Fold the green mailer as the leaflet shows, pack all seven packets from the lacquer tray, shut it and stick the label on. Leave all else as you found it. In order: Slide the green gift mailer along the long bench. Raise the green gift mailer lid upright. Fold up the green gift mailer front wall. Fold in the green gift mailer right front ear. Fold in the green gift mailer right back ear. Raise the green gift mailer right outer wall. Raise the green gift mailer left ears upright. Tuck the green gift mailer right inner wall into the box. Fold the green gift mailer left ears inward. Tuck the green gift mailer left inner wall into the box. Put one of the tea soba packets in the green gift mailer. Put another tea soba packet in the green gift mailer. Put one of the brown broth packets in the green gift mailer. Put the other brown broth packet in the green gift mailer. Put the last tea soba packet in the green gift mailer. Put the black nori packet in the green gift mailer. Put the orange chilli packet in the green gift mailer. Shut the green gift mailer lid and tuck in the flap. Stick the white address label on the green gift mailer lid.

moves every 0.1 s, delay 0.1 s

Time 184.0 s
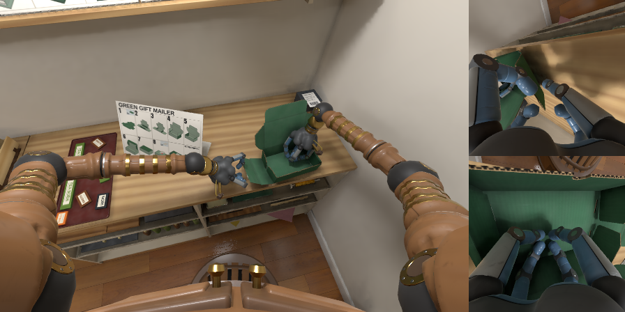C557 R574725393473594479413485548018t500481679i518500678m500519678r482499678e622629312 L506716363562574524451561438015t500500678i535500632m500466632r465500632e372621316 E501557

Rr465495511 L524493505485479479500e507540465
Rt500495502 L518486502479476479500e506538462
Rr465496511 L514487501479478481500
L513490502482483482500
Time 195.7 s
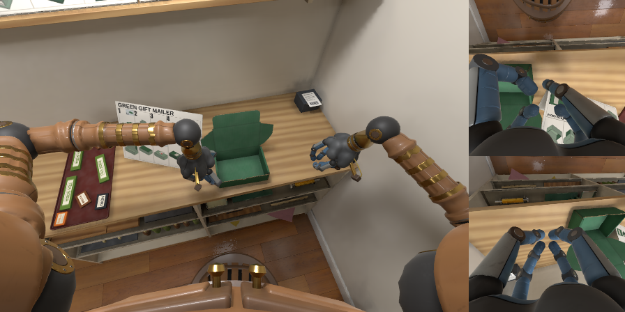C557 R586683361470593520421464550018t500481679i518500678m500519678r481500679e653625253 L465686344501600500443501418015t500500678i535500632m500466632r466500632e364600323 E501557

hold
Lt500512505i502500509m500497509r497500509
Lt500544512i518500532m500482532r481500532
Lt500581508i549500545m500451545r450500545
Lt500590496i562500535m500438535r438500535
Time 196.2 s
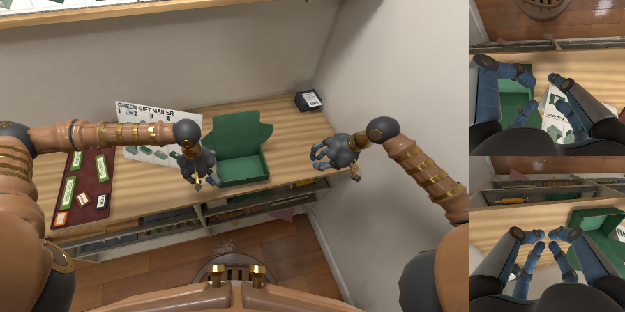C557 R586683361470593520421464550018t500481679i518500678m500519678r481500679e653625253 L465686344501600500443501418079t500545691i554500665m500446665r446500666e364600323 E501557

Lt500561490i554500514m500445514r446500514
Lt500532490
Lt500511495i513500498m500487498r487500498
hold
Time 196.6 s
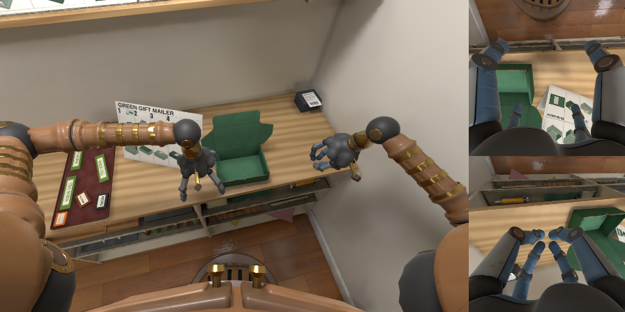C557 R586683361470593520421464550018t500481679i518500678m500519678r481500679e653625253 L465686344501600500443501418195t500608680i606500680m500393679r393500680e364600323 E501557

Lt500502499
hold
Lt500499500
R500499499 Lt500499500
R502499498 B500502501
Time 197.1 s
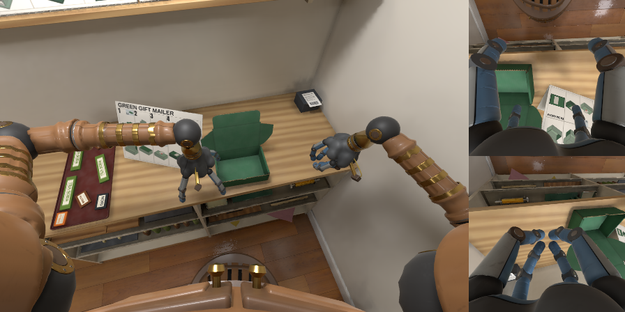C557 R586683361470593520421464550018t500481679i518500678m500519678r481500679e653625253 L465686344501600500443501418196t500610679i609500679m500391679r390500679e364600323 E501557

R504499497 B501503501
R504499497 B501505501
R506499497 B501506502
R508499497500501500500e503496497 B501507503
